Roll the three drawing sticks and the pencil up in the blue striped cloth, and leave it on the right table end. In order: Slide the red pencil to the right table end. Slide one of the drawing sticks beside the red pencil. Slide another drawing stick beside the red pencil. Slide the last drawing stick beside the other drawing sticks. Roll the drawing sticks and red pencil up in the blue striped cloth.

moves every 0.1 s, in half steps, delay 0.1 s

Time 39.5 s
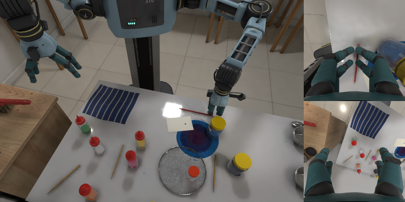C554 R418602356498600498599502516112t519434631i519566631m481566631r481434631e388548425 L559677366501600501473502404002t519510631i519492631m481489631r481511631e597606429

L515516481
L506520486
L501520493
hold
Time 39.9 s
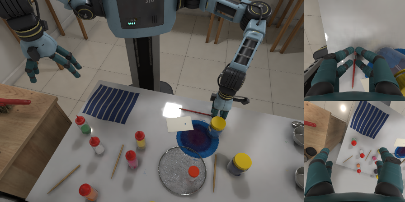C554 R418602355498600498599502516112t519434631i519566631m481566631r481434631e388548425 L561680363501600502473502404002t519510631i519492631m481489631r481511631e596607428

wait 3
Lt500498500i500502499
hold
hold
Li500501500
hold
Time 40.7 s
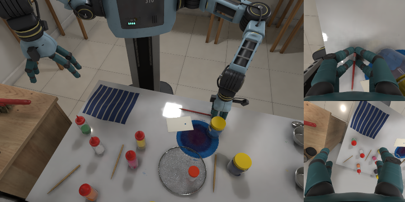C554 R418602356498600498599502516112t519434631i519566631m481566631r481434631e388548425 L561681362501600501473501404000t519508631i519493630m481489631r481511631e596607428

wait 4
L492500506
L483500511
L471500517
L461500520
L454500519500498500500e496496493
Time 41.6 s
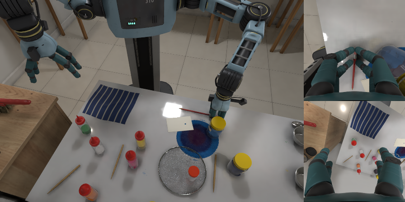C554 R418602356498600498599502516112t519434631i519566631m481566631r481434631e388548425 L558681364501600501473501404000t519508631i519493630m481489631r481511631e596607428

L451500518500494500500e491496487
L449500515500492500500
L450500512500492500500
L449500510501492502500
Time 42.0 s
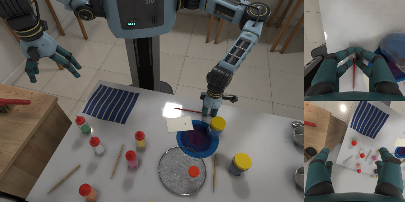C554 R418602356498600498599502516112t519434631i519566631m481566631r481434631e389549425 L551681367501600501476501403000t519508631i519493630m481489631r481511631e595607426

L450498508
L449498506i500501499
L448500504500498500500
L448500504
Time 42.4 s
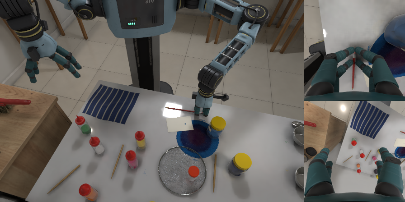C554 R418602356498600498599502516112t519434631i519566631m481566631r481434631e389549425 L543681368501600501479501402000t519508631i519493630m481489631r481511631e592608423

L447498502500498500500
L448498504498498501500
L448500504498496501500t500499500
L447500507i500500501
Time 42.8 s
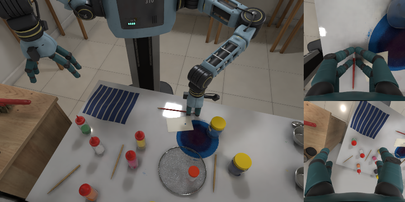C554 R418602356498600498599502516112t519434631i519566631m481566631r481434631e389549425 L534681368501600501480502402000t519508631i519494630m481489631r481511631e588608419

L447500507
L446498509500500500500
L448498509500504500500t500501500
L451500509500508500500i500501499
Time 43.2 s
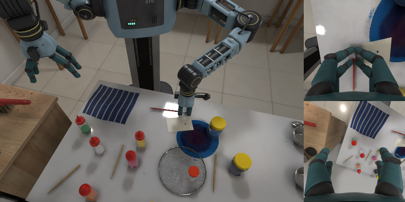C554 R418602356498600498599502516112t519434631i519566631m481566631r481434631e389549425 L525681369501600501481501402000t519508631i519493631m481489631r481511631e584609415

L454500510501510502500
L458500510501508502500i500501498
L466500508501506502500t500499499e481496485
L479500506500504500500t500498499
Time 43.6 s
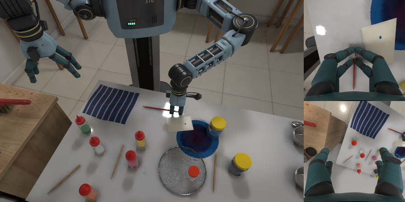C554 R418602356498600498599502516112t519434631i519566631m481566631r481434631e389549425 L517681371501600501477501403000t519509631i519494630m481489631r481511631e580610412

Li500501500
Lt500498500i500500501
Li500501502
Lt500499501
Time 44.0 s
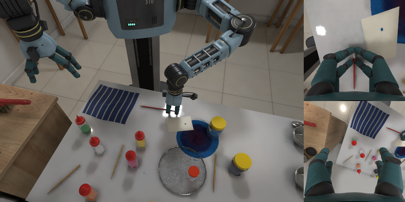C554 R418602355498600498599502516112t519434631i519566631m481566631r481434631e389549425 L514681371501600501475502403000t519508631i519494629m481489631r481511631e578609411

Lt500500501i500502501
L499500503t500501501
L495500503500502500500i500501499
L488500504500506500500t500502500i500500498
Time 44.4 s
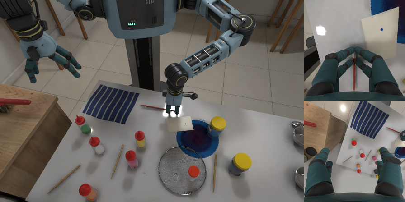C554 R418602356498600498599502516112t519434631i519566631m481566631r481434631e389549425 L514681371501600501475502403000t519508632i519494631m481489631r481511631e578609411

L485500506498508501500
L483500506498510501500t500500499i500499500
L481498507500510500500t500498498
L480498508500508500500t500497498i500499501
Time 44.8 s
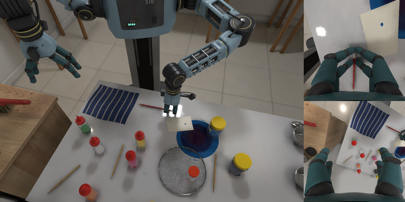C554 R418603355498600498599502516112t519434631i519566631m481566631r481434631e389549425 L512681372501600501471501404000t519509632i519494630m481489631r481511631e577609410

L480500508t500497498
L480500508t500499500
L481500507t500501501
L481500507t500502502i500501499
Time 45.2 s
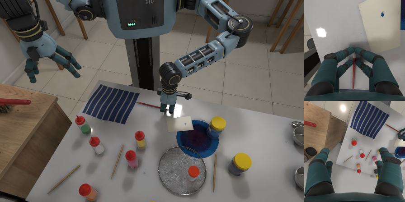C554 R418602356498600498599502516112t519434631i519566631m481566631r481434631e389549425 L509681373501600501468501405000t519507630i519493631m481489631r481511631e575609409

L481500507t500502502
L480500510i500502499
L480500510
L480500510t500499499
